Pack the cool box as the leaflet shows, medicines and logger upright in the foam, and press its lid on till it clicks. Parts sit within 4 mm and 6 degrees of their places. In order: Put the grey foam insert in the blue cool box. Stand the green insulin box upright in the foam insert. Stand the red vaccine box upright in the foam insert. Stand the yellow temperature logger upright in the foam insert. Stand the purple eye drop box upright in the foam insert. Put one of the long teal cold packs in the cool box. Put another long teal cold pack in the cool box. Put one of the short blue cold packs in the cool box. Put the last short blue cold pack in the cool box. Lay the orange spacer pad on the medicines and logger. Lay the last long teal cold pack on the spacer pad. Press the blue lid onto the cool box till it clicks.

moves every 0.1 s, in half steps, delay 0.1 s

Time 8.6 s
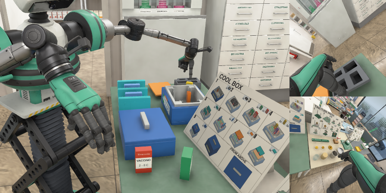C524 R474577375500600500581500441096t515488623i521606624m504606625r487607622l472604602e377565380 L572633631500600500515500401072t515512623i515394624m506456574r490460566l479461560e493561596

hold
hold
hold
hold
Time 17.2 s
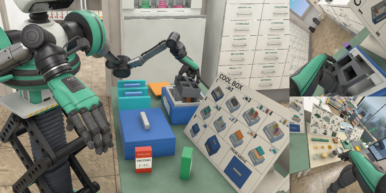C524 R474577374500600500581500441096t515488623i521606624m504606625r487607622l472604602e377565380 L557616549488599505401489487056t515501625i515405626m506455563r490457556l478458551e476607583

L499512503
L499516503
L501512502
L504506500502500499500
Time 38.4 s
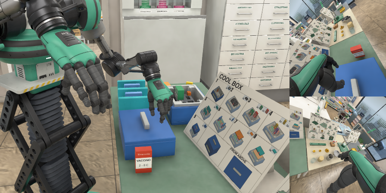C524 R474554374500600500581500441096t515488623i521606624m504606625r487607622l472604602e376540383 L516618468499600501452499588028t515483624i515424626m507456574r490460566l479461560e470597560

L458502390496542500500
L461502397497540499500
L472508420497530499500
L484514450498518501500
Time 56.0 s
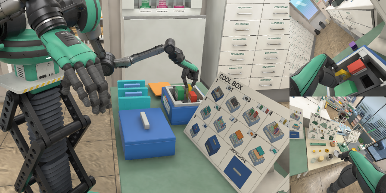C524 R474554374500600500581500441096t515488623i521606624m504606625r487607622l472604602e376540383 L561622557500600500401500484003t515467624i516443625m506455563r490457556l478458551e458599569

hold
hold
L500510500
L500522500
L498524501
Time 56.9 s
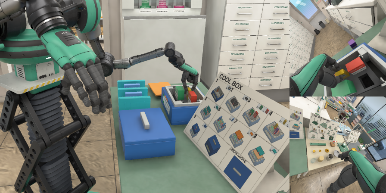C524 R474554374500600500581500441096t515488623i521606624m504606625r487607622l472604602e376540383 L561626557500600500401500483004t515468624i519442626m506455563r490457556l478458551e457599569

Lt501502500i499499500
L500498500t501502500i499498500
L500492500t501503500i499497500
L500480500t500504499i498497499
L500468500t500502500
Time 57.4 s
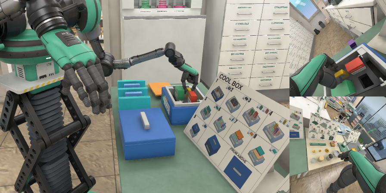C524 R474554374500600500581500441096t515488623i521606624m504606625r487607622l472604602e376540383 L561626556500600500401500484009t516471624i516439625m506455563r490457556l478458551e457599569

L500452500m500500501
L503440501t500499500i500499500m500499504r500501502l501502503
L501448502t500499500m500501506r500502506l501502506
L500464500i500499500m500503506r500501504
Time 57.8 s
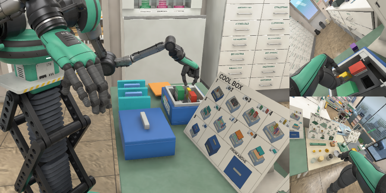C524 R474554374500600500581500441096t515488623i521606624m504606625r487607622l472604602e376540383 L561615557500600500401500484012t516472624i515436625m506455565r490458557l479460553e461598570

L500480500i500499501m500501506r500503504l500500502
Lm500500505r500502504l500500502
hold
Lm500500502
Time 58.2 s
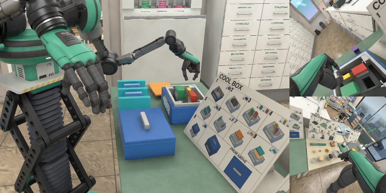C524 R474554374500600500581500441096t515488623i521606624m504606625r487607622l472604602e376540383 L561612557500600500401500484012t516472624i515434626m506457573r490461564l479460557e462598570

Lr500499501l500500502
Ri499500500m500493500r500499500 Lr500499501
Ri497500500m500467494r500480501l501492504 Lr500499501
Ri495500500m501445473r501448487l503463506
Rm502451457r502439457l507440486
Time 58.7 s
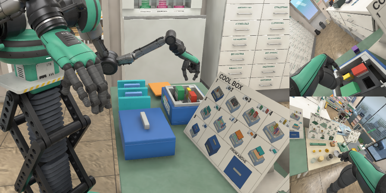C524 R474554374500600500581500441096t515488623i520606624m504592625r487600622l472602603e376540383 L561612557500600500401500484011t516472624i515434626m506457574r490460566l479461559e462598570

Ri497500500m501475462r502461448l506449460
Rr502488463l506477456
Rm501498493r501499489l501497473
Rm501500495r500500498l500500490
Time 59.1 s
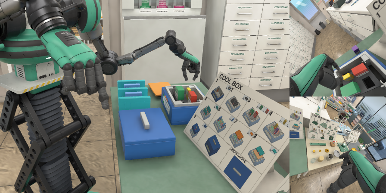C524 R474554374500600500581500441072t515488623i515605624m506544579r490540571l479538571e376540383 L561612557500600500401500484011t516472624i515434626m506457574r490460566l479460560e462598570

Rr500500498l500501497
Rm500500498l500500498 B500500503
Rr500500498l500500499 B500500509
B500500516
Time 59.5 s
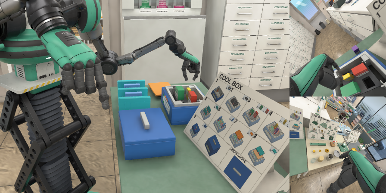C524 R475554375500600500581500442072t515488623i515605624m506544575r490540567l479539560e377540382 L561612558500600500401500483011t516472624i515434626m506457574r490460566l479460560e461598571

B500500523
B500500530
B500500537
B500500544
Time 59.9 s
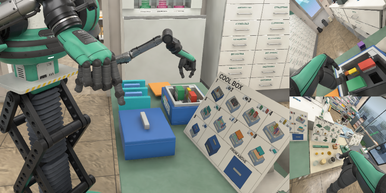C524 R483554379500600500585500447072t515488623i515605624m506543575r490540567l479539560e384540381 L557612567500600500403500477011t516472624i515434626m506457574r490460566l479460560e457598574

B500500550
B500500556
B500500561
B500500566
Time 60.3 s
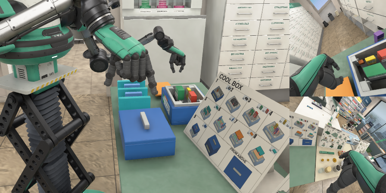C524 R502554394500600500592500462072t515488623i515605624m506543575r490540567l479539560e407540379 L544612591500600500408500461011t516472624i515434626m506457574r490460566l479460560e443598582

B500500570
B500501574
B500501578
B500500581
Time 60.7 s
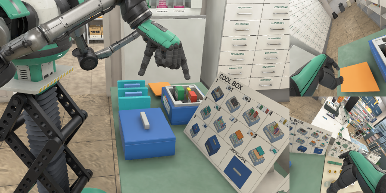C524 R520554413500600500598500479072t515488623i515605624m506543575r490540567l479539560e426540381 L526612615500600500416500445011t516472624i515434626m506457574r490460566l479460560e430598588

B500500583
L499498498 B500500585
B500500587
B500500588
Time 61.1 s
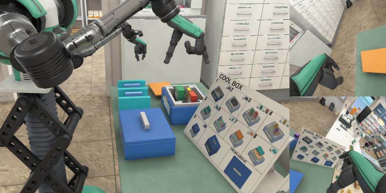C524 R538554444500600500600500503072t515488623i515605624m506543575r490540567l479539560e455540390 L496612642500600500432500427011t516472624i515434626m506457574r490460566l479460560e409598591

B500500588
B500500587
B500500586
B500500584
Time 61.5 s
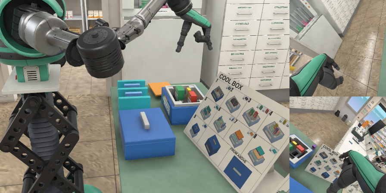C524 R550554485500600500595500532072t515488623i515605624m506543575r490540567l479539560e488540412 L452612662500600500456500410011t516472624i515434626m506457574r490460566l479460560e380598588

B500500582
B500500580
B500500577
B500500572
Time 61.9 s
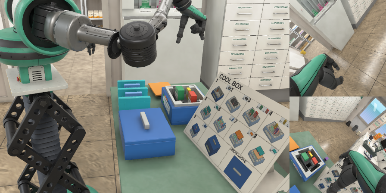C524 R550554516500600500586500551072t515488623i515605624m506543575r490540567l479539560e503540429 L418612668500600500476500403011t516472624i515434626m506457574r490460566l479460560e366598583

B500501568
B500500563
B500500558
B500500553
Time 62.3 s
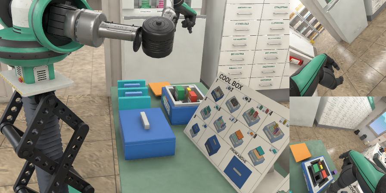C524 R544554545500600500574500567072t515488623i515605624m506543575r490540567l479539560e516540450 L384612668501600500496500400011t516472624i515434626m506457574r490460566l479460560e350598573

B500500547
B500500541
B500500534
B500500527
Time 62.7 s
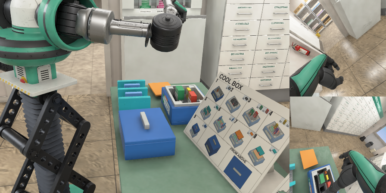C524 R537554565500600500564500577072t515488623i515605624m506543575r490540567l479539560e522540467 L361612663501600500510500400011t516472624i515434626m506457574r490460566l479460560e341598565

B500500520
B500500513
B500500506
hold
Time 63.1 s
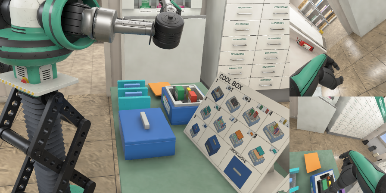C524 R533554573500600500559500581072t515488623i515605624m506543575r490540567l479539560e524540475 L350612660500600500516500401011t516472624i515434626m506457574r490460566l479460560e337598561

hold
hold
R498500501501500502500
R493502508503502507500
R486508517509504516500
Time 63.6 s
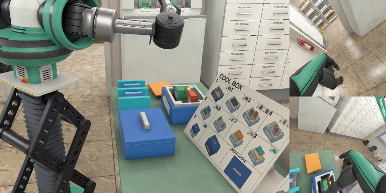C524 R532554573499600501559500581072t515488623i515605624m506543575r490540567l479539560e524540475 L350612660500600500516500401011t516472624i515434626m506457574r490460566l479460560e337598561

R478512528514506526500
R470512536519508537500
R463510544524512548500
R457506551530518561500e497522503
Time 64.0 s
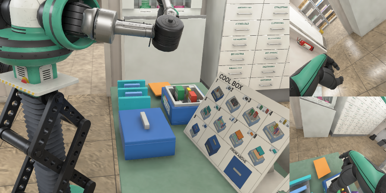C524 R526557580478597512562504578072t515488623i515605624m506543575r490540567l479539560e524542476 L350612660500600500516500401011t516472624i515434626m506457574r490460566l479460560e337598561

R453502557532524573500
R459494559532530584500
R469482561532534598500e489538505
R486472560531540611500
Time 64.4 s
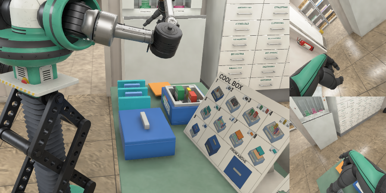C524 R516555593436566540569525569072t515488623i515605624m506543575r490540567l479539560e523549477 L350612660500600500516500401011t516472624i515434626m506457574r490460566l479460560e337598561

R511464557530546623500e486544502
R541468550529550634500
R579474538528554646500e480554496
R618496522526558656500
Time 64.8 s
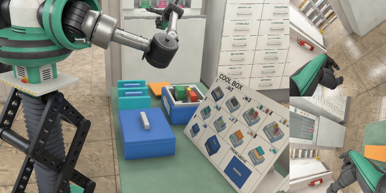C524 R519545606430487570546567558072t515488623i515605624m506543575r490540567l479539560e520558478 L350612660500600500516500401011t516472624i515434626m506457574r490460566l479460560e337597561

R657528500525562665500
R682572473526564671500
R696624443529570674500
R693662413537576670500
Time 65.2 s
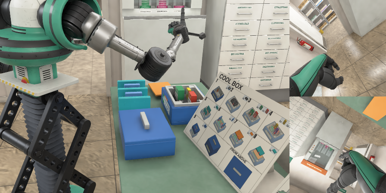C524 R556553605521438575480573566072t515488623i515605624m506543575r490540567l479539560e514570477 L350612660500600500516500401011t516472624i515434626m506457574r490460566l479460560e337598561

R667648408545580645500
R629582425550580604500
R593520448549578572500e464532565
R566502456547576558500e469520576
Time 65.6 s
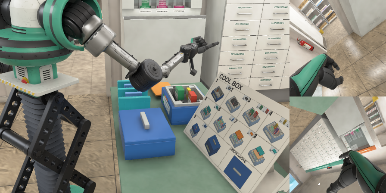C524 R592578586595479524480519596072t515488623i515605624m506543575r490540567l479539560e506581479 L351612660500600500516500401011t516472624i515434626m506457574r490460566l479460560e337598561

R544510451545574554500
R529546434549572563500e468512563
R528586399561570580500e483506525
R527608377571566582500e500502487
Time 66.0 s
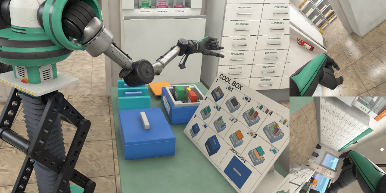C524 R602590568589534470537484591072t515488623i515605624m506543575r490540567l479539560e499584493 L350612660500600500516500401011t516472624i515434626m506457574r490460566l479460560e337598561

R518606377572560575500e511502462
R507590391568556566500e513500457
R497572409560554558500e513498461
R490556425552550551500e513496465
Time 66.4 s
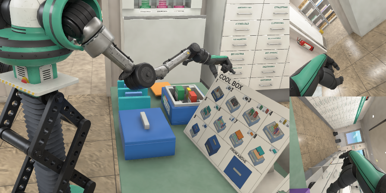C524 R602610547551581469576475560072t515488623i515605624m506543575r490540567l479539560e501585486 L351612660500600500516500401011t516472624i515434626m506457574r490460566l479460560e337598561

R485542439545546545500e512496468
R483532448538542540500e509494472
R485524458530536532500e509494476
R488516468523528527500
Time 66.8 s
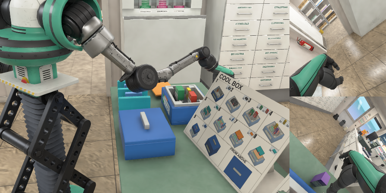C524 R597620534512599490597490522072t515488623i515605624m506543575r490540567l479539560e503584478 L350612660500600500516500401011t516472624i515434626m506457574r490460566l479460560e337597561

R489510476518522520500e505496487
R491506484514516516500
R495502489507510510500
hold
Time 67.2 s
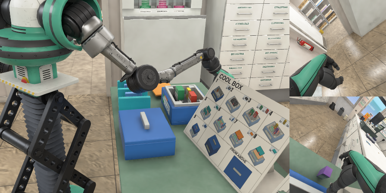C524 R595622531500600500600500510072t515488623i515605624m506543575r490540567l479539560e503583476 L350612660500600500516500401011t516472624i515434626m506457574r490460566l479460560e337597561

R500498500500500500500
hold
R500500500
R500500500t500502501i500494502
R500498500t500507501i500488501
R501496502t500512501i500486501
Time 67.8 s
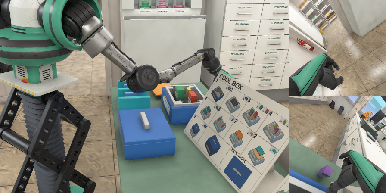C524 R595622531500600500600500509071t515488623i515604624m506543575r490540567l479539560e503584476 L350612660500600500516500401011t516472624i515434626m506457574r490460566l479460560e337597561

Rt500513501i500489500
Ri500490500
Ri500490500
Rt500503499i500496500
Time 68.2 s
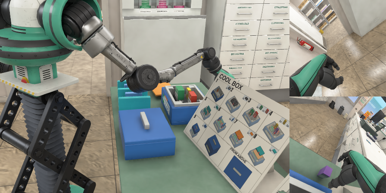C524 R595622531500600500600500509047t515503626i515587626m506543575r490540567l479539560e504583476 L350612660500600500516500401011t516472624i515434626m506457574r490460566l479460560e337597561

Rt500509499i500496500
Rt500510500i500498500
Rt500501500i500495500r500501499
Rt501513499i502483497m500500497r500500498l500500498
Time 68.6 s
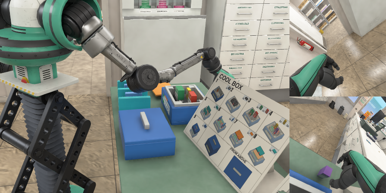C524 R595622531500600500600500509036t515511625i515580626m506543575r490540567l479539560e504583476 L350612660500600500516500401011t516472624i515434626m506457574r490460566l479460560e337597561

R500500500t500503500i500501500m500500499r500500499l501500500
R498510505500498500500m500500501l500500501
R497524512500496500500i499509501r500500501l500500501
R496534515500496500500m500500501
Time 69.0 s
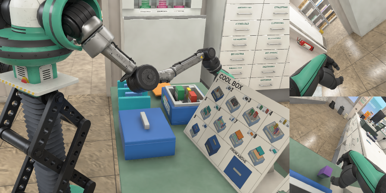C524 R595622531500600500600500510029t515516625i515577625m506543574r490540565l479539559e503583477 L350612660500600500516500401011t516472624i515434626m506457574r490460566l479460560e337597561

R496538511500496500500
R498534505
R498530501t500504500i500498500
R500518500t500506500i500495500
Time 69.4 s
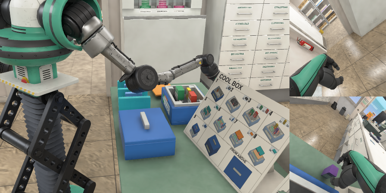C524 R594630534499600500599501513032t515515625i515579626m506543575r490540566l479539560e502584478 L350612660500600500516500401011t516472624i515434626m506457574r490460566l479460560e337597561

R500508500i500495500
Rt500505500i500495500
R500500500t500505500i500495500
Rt500505500i500495500
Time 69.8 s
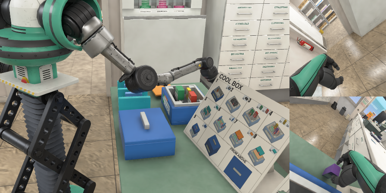C524 R594632534500600500599501513023t515521625i515574626m506543575r490540566l479539560e502585479 L350612660500600500516500401011t516472624i515434626m506457574r490460566l479460560e337597561

Rt500505500i500494500
Rt500505500i500494500
Rt500504499i500496499
Rt501516496i502485496m500500497r500501498l500500498
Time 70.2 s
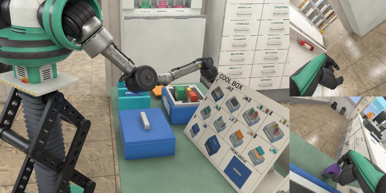C524 R594632534500600500599500513016t515525625i515569626m506543574r490540566l479539560e502585479 L350612660500600500516500401011t516472624i515434626m506457574r490460566l479460560e337597561

Rt502526491i504475491r500500497l501500497
R500498500t503530489i505472489m500500497r500500497
R503486505500494500500t503530489i504470489m500500497r500500497l501501497
R506470513501484502500i501470488m500500497r500500497
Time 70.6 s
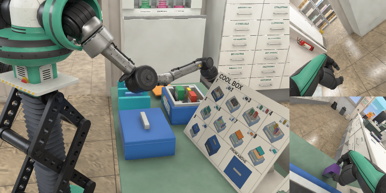C524 R594632534499600500599501513013t515528624i519568626m506543571r490540563l479539557e502585479 L350612660500600500516500401011t516472624i515434626m506457574r490460566l479460560e337597561

R509456524503470503500t506528489m500500497r500500497l500500498
R512448536505456506500t510529489m500500497r500500497l500500498
R516444545503448507500
R517440547502444508500t505530488i505472489m500500497r500501497l500501498
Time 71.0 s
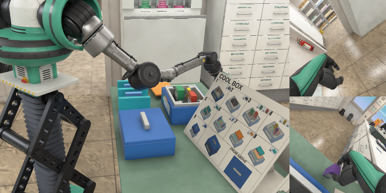C524 R596625539497600501595503533013t515527624i515567625m506544567r490540560l479540554e506581480 L350612660500600500516500401011t516472624i515434626m506457574r490460566l479460560e337597561

R507438543502440510500
R493438536502440510500t500530489m500501497l500501498
R472438526502440510500r499501499
R455438516500440509500
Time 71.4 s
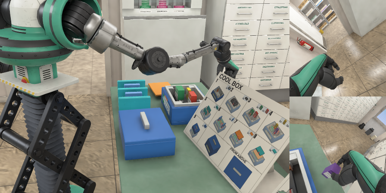C524 R596611549489599499569508572013t518527624i515567625m507544564r491541557l479541552e514567488 L351612660500600500516500401011t516472624i515434626m506457574r490460566l479460560e337597561

R436438505498442510500
R420440499498442510500r500502499l500501500
R407444490498444510500
R400448484495446509500
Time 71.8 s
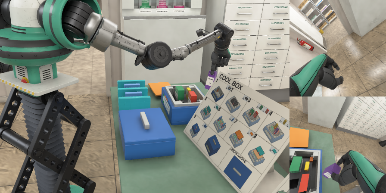C524 R584599550486599493537512592014t517527624i515567625m507545563r490542556l478541551e515566487 L350612660500600500516500401011t516472624i515434626m506457574r490460566l479460560e337597561

R395456482493448510500
R393468483493450510500
R415514487494460507500
R440564490496472506500
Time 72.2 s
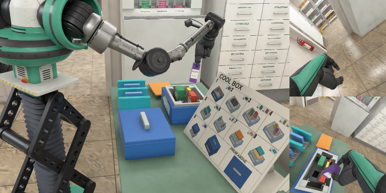C524 R563590546486598484499516599014t517527624i515567625m507545563r490543556l478542551e513570482 L350612660500600500516500401011t516472624i515434626m506457574r490460566l479460560e337597561

R469594495496486506500t500530489i505471489
R489596496
R499578498
R501556497500500500500
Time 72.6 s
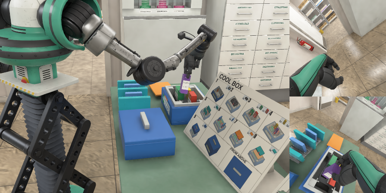C524 R555606545485597480486518597014t516527624i515567625m507545563r490543556l478542551e509577479 L350612660500600500516500401011t516472624i515434626m506457574r490460566l479460560e337597561

R499530498
hold
R500502500
R500500500
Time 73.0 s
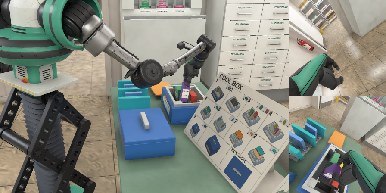C524 R555614545485597480486518597014t515527624i515567625m507545563r490543556l478542551e507579478 L350612660500600500516500401011t516472624i515434626m506457574r490460566l479460560e337597561

hold
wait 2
R499500498
R497500495503500501500
R498502496
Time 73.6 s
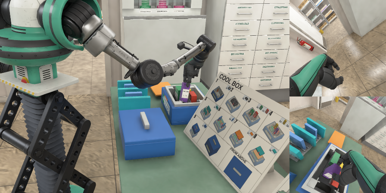C524 R555614545485597480486517597014t515527624i515567625m507545563r490543556l478542551e507580477 L350612660500600500516500401011t516472624i515434626m506457574r490460566l479460560e337597561

R499506498
R499510498
R500512500
R502508504
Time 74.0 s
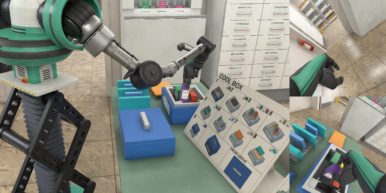C524 R555615544485597481486516598014t515527624i515567625m507545563r490543556l478542551e506580477 L350612660500600500516500401011t516472624i515434626m506457574r490460566l479460560e337597561

R503504507
R504502505
R501502502502500499500
R495504494508500494500
